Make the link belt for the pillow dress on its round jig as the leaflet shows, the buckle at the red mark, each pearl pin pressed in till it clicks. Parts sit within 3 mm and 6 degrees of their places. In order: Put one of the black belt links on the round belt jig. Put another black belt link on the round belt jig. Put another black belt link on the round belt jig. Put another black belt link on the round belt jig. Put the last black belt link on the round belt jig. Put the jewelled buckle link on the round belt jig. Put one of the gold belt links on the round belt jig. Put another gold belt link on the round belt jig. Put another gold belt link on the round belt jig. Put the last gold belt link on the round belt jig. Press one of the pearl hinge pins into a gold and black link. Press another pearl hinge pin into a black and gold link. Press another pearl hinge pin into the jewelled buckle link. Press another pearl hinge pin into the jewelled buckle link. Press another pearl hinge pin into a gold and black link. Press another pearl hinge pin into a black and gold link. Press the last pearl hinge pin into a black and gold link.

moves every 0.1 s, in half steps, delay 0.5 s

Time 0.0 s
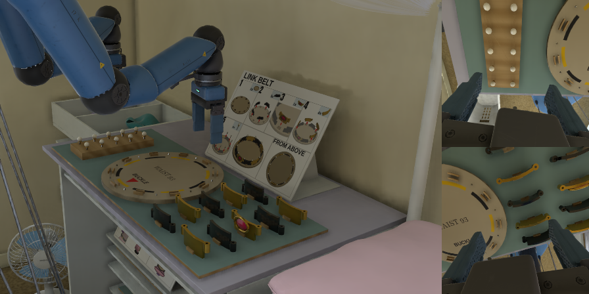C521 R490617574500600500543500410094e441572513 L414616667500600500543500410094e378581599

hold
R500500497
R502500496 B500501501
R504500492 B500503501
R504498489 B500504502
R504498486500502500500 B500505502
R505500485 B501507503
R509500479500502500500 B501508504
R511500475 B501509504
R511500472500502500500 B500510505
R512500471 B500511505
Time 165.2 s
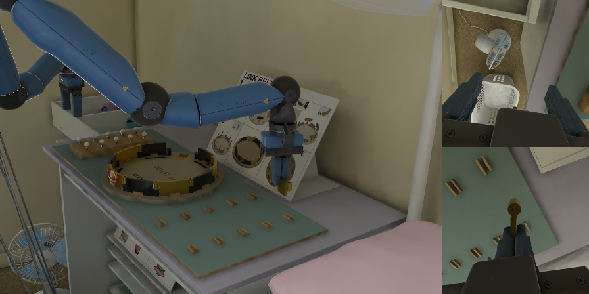C521 R535644566500600500598500521007e458588543 L370646714500600500557500418094e345610641

R455500559500538500500
R454500560500538500500
R454500560500538500500
R455500562500538500500
R455498562501538502500
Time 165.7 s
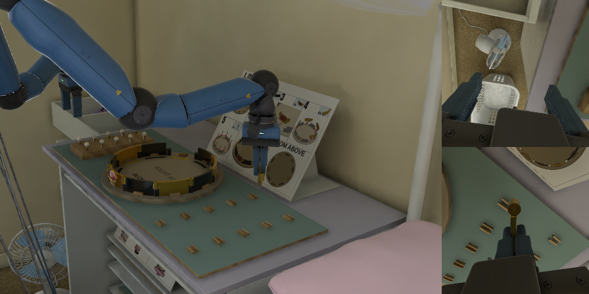C521 R523644581500600500599500484007e451592549 L369646714500600500557500418094e345609641

R454498560501538502500
R454500560500538500500
R454500560500538500500
R455498559500538500500
R457498560501538502500
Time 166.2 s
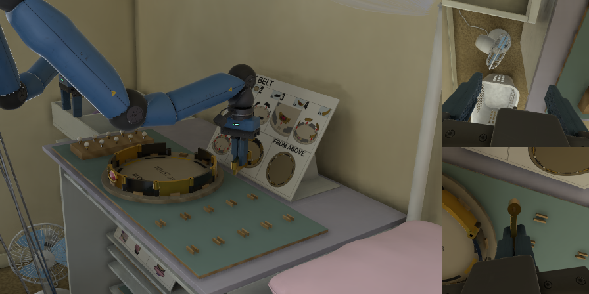C521 R510644598500600500587500450007e444595555 L369646714500600500557500418094e345610641

R455498562501538502500
R457498560502538499500
R457498560502538499500
R455498562500538500500
R455498562500538500500
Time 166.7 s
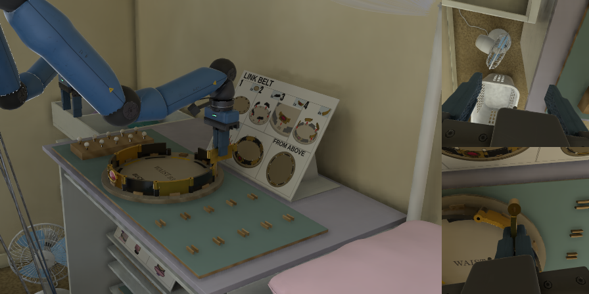C521 R498644615500600500563500422007e439595562 L369646714500600500557500418094e345610641

R455500559500538500500
R457500555501538502500
R462498551503538500500
R467498544502538499500
R471500537500538500500
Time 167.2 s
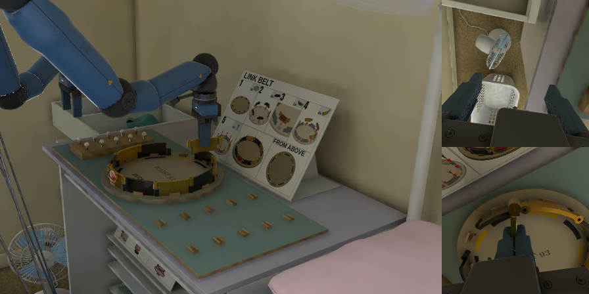C521 R485644632500600500531500405007e435592570 L369646714500600500557500418094e345610641

R476500534500536500500
R479504528500534500500
R484504521501530502500
R489504512501522502500
R494504508502514499500
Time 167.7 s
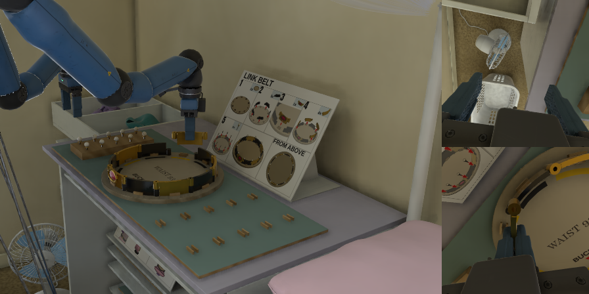C521 R475644646500600500495500400007e432588579 L369646714500600500557500418094e345610641

R498512504
R500522500
R500522500
R500516500
R500506500
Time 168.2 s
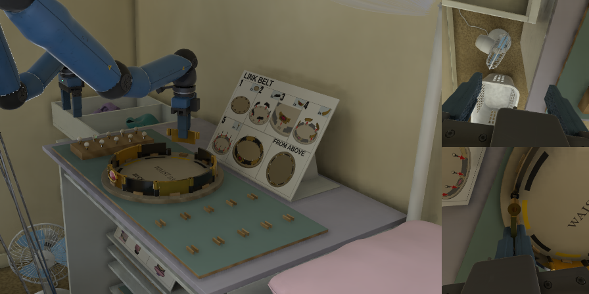C521 R470645652500600500468500405007e431584583 L369646714500600500557500418094e345610641

hold
hold
R499500498
hold
hold
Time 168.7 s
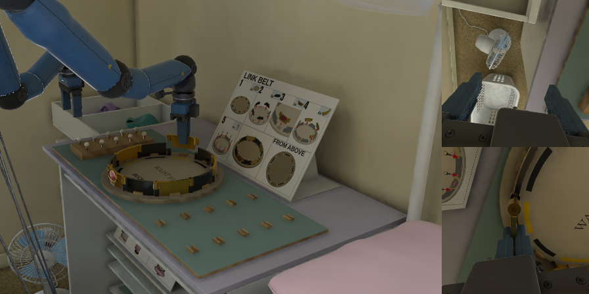C521 R470650653500600500467500406007e430584584 L370646714500600500557500418094e345610641

R500502497
R500504497
R500506500
R500506500
R500506500
R500508500
R500506500
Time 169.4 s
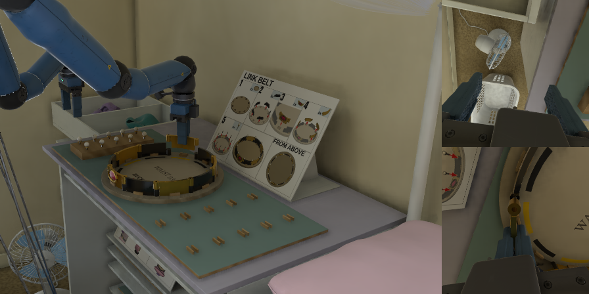C521 R470650652500600500467501406007e430584584 L369646714500600500557500418094e345610641

R500506500
R500506500
R499506498
R499504498
hold
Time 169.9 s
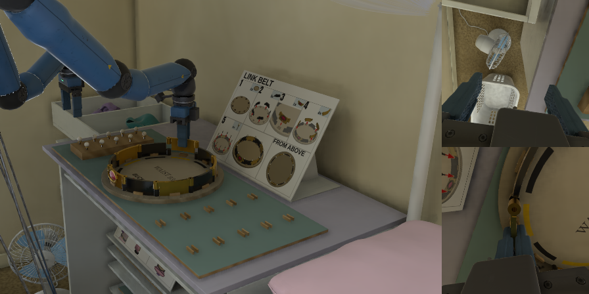C521 R470652652500600500467500406007e431584584 L369646714500600500557500418094e345610641

hold
hold
R500500500
R500502500
R500504500
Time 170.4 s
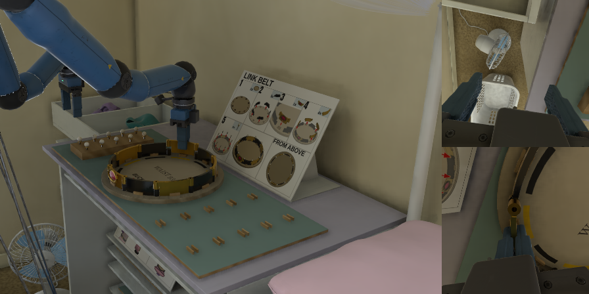C521 R470654652500600500467500406007e431584584 L369646714500600500557500418094e345610641

hold
R500502500
R500502500
R500504500
hold
R500502500
R500504500
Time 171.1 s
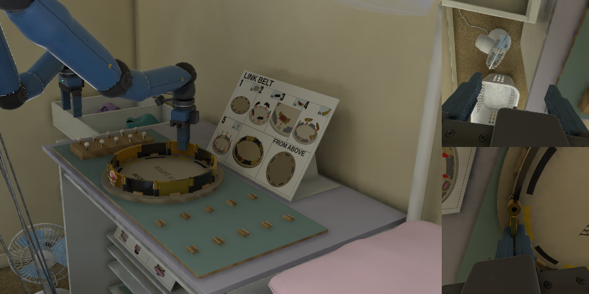C521 R470655652500600500467501406007e431583584 L369646714500600500557500418094e345610641

hold
R500502500
R500502500
R499504498
hold
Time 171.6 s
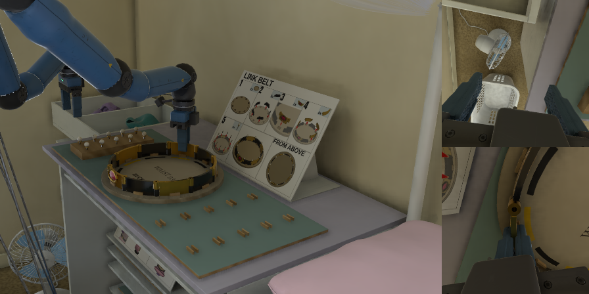C521 R470656652500600500467500406007e431583584 L369646714500600500557500418094e345610641

hold
hold
hold
hold
hold
hold
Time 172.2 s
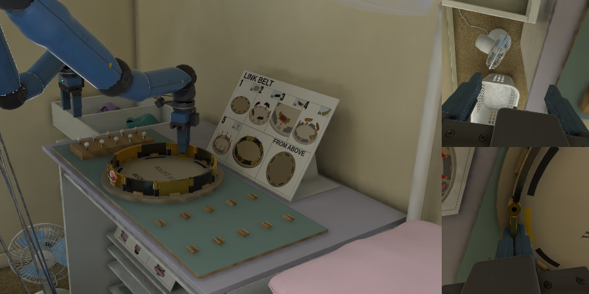C521 R470656652500600501467501406007e431583584 L369646714500600500557500418094e345609641

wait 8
R500500500
hold
hold
hold
R500500500500500500523
hold
hold
hold
hold
hold
hold
hold
R500496500 L499496498
R500484500e499488498 L499486498e500486500
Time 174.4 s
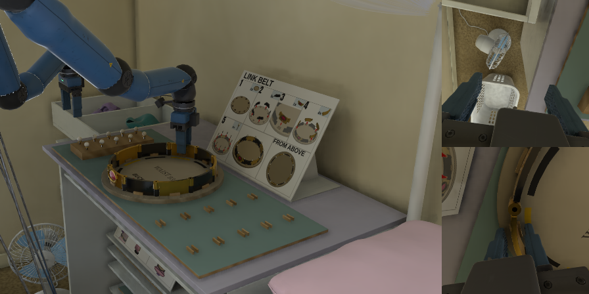C521 R470656653500600500467500406030e431582585 L369646714500600500557500418094e345610641

R500468500e499470498 L500468500e500468500
R500456500e499460498 L500454500e501458502
R499452498e499462498 L499452498e501458502
R499454498e499464498 L500454500e501460502
R500466500e500462500 L500464500e500462500
R500482500e501466502 L500482500e499470496
hold
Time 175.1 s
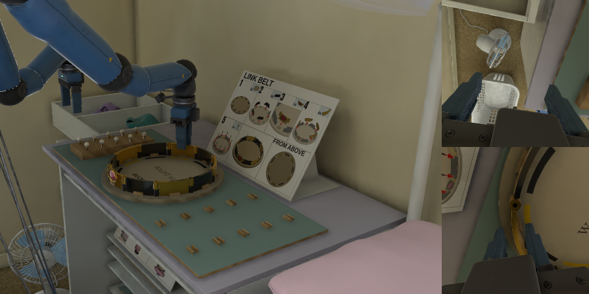C521 R470651653500600500467500406030e431580585 L369641714500600500557500418094e345606641

hold
hold
hold
R501500492500498500500
R502498480500494500500
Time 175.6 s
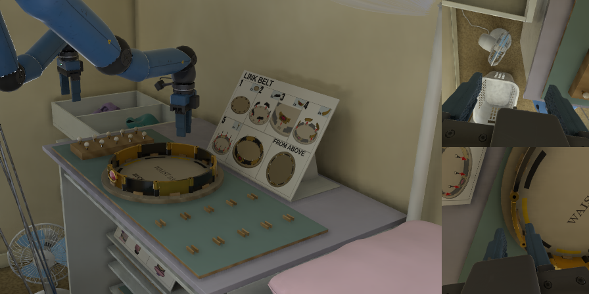C521 R470642653500600500467500406030e431569585 L369632714500600500557500418094e345596641

R504498465500490500500
R505500451500486500500
R507500431500480500500
R508498414500474500500
R511498404500472500500
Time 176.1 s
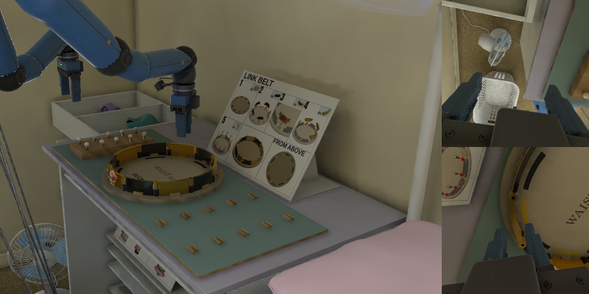C521 R470643651500600500468500405030e431570584 L369632714500600500557500418094e345596641

R511498402500472500500
R510498400500470500500
R508498401498470501500
R508500399497470500500
R510500397499470498500
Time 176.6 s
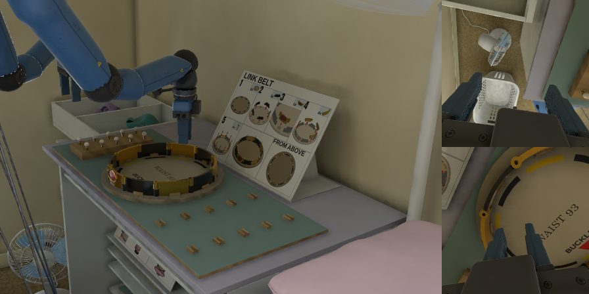C521 R472642633500600501486501401030e427582570 L369632714500600500557500418094e345596641

R510500397498470501500
R511498399498472501500
R512498400499472498500
R511498402499470498500
R511500404498472501500
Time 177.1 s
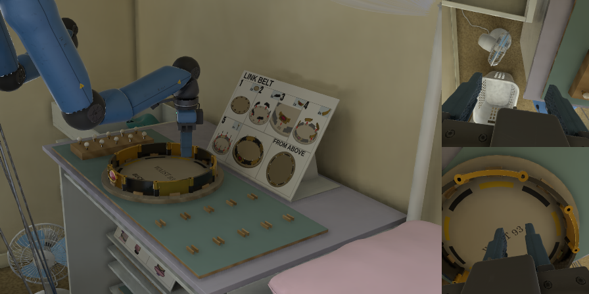C521 R475642606500600501514501401030e420593551 L369632714500600500557500418094e345596641

R510500410498474501500
R509500424499478498500
R506498440499482498500
R505498462497488500500
R503500479497494500500
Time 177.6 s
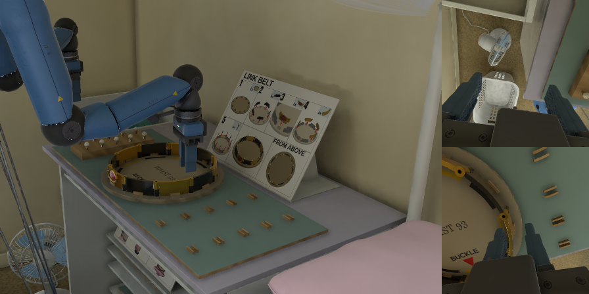C521 R478641578500600501541501409030e413598536 L369632714500600500557500418094e345596641

R502500490 L500500500
hold
R500498500500500500500
hold
B500499500
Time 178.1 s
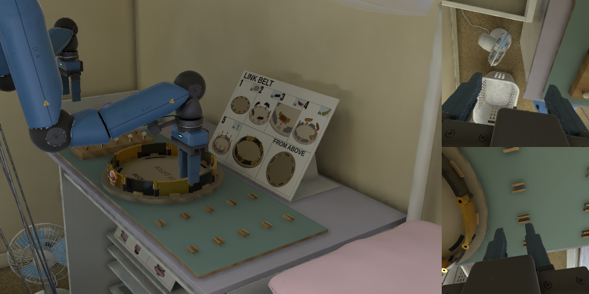C521 R480641562500600501556501417030e408599530 L369632713500600500557500418094e345596641

B500493500
B500481500
R502502496 B500467500
B500457500
B500450500
B500448499
B500450500
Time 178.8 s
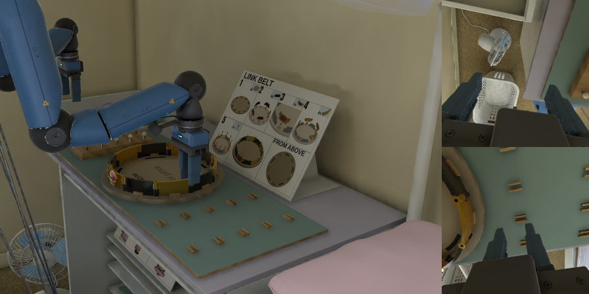C521 R480641560500600500556500417030e409599529 L370632713500600500557499418094e345596640

B500457500
B500467500
B500480500
B500492500
hold
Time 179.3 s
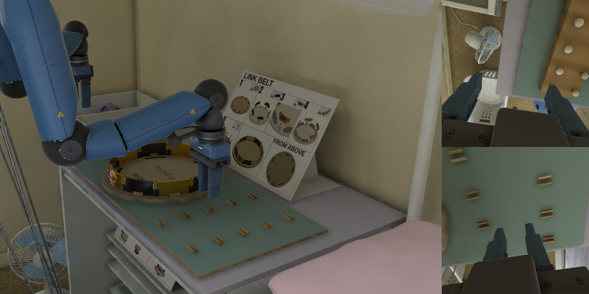C521 R494641540500600501556501417030e422600510 L384632693500600500557500418094e359596621

hold
hold
hold
hold
hold
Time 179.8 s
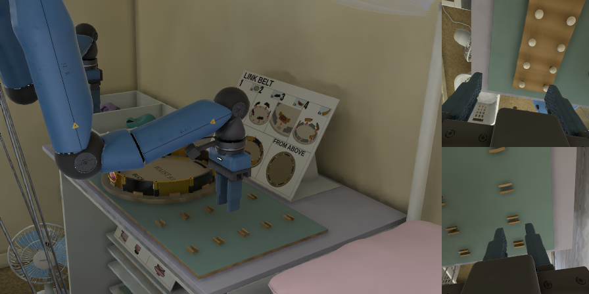C521 R503642527499600501556501417030e431600497 L393631680500600500557500418094e367596608

hold
hold
L500504500500500500460
L503508495500500500460
L507514489500500500460
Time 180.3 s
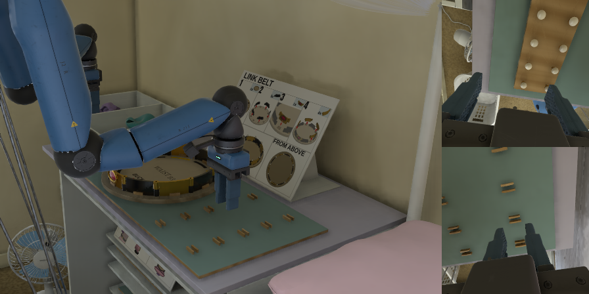C521 R502641528500600500556501417030e431600497 L392632680500600500557500418094e367596608

L508520488500500500460
L511528488500500500460
L511534488500500500472
L509536489
L508538491
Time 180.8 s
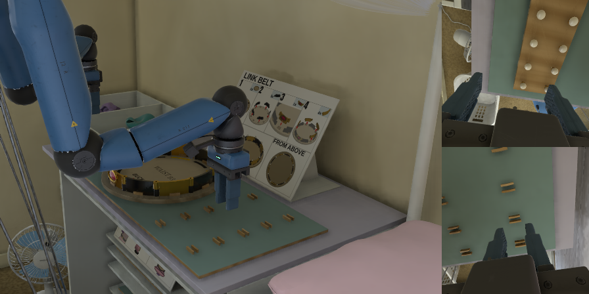C521 R502641528500600500556500417030e431600497 L392633680500600500557500418087e367596607

L506538492
L505538493
L502536496
L499534498
L500530500
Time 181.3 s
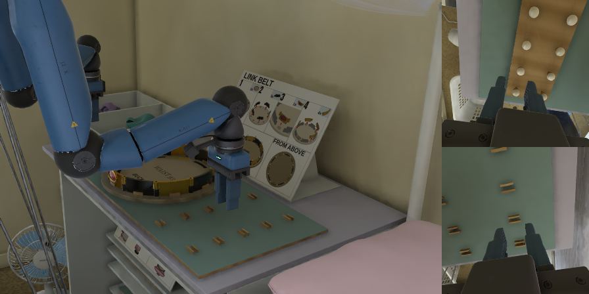C521 R502641528500600500556500417030e431600497 L395641677500600499557500418030e367597604

L501524502
L501516502
L500510500
hold
hold
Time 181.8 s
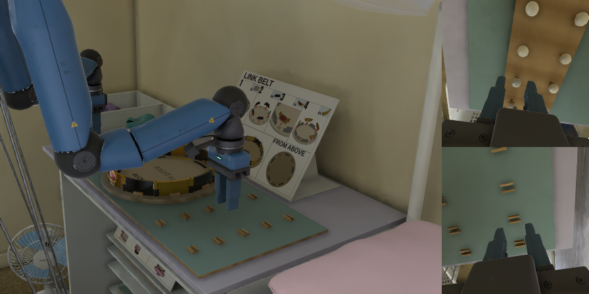C521 R502641528500600500556501417030e431600497 L396651675500600499557500418030e366598602

L500500500
hold
L500500500500500500494
L502498499
L502496496500500500470
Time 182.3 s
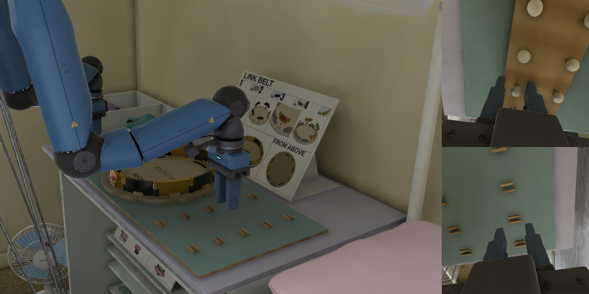C521 R502641528500600500556500417030e431600497 L396656676500600500557500418030e366598602

hold
hold
hold
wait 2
L500494500
L500490500
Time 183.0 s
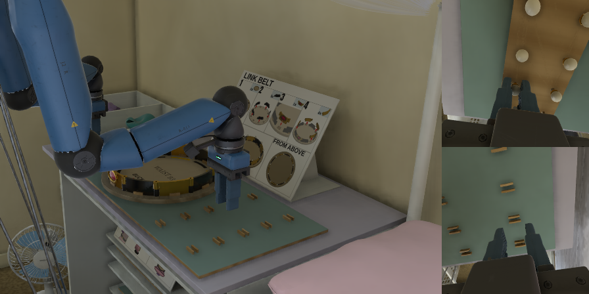C521 R502641528500600500556500417030e431600497 L397655675500600500557500418013e366598601

L500486500
L500480500
L500474500
L500472500
L500466500
L500462497
L503460495
